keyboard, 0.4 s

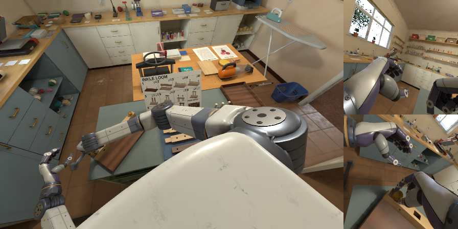R -440 655 193, -4 100 -2, -95 -3 31, 2, tips 2 35 125, 28 59 126, 7 45 69, -10 42 62, -22 41 55. L -553 604 174, 12 31 94, 79 55 -28, 46, tips 15 -16 124, 20 -77 125, 4 -77 125, -13 -78 121, -28 -80 109. Base. Camera 1611, 0 83 57, 100 0 0

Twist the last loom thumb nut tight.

R> x2 thumb 5 0 -2 index -4 2 -1
